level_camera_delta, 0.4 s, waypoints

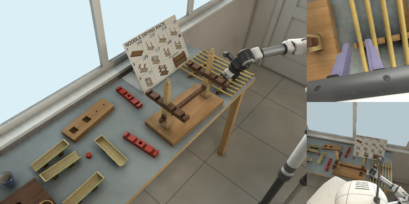R 368 1006 1128, -31 91 29, 68 0 73, 27. Base. Camera 1100, 0 72 69, 100 0 0

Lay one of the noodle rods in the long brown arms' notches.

R428569568501500501500 B500500500
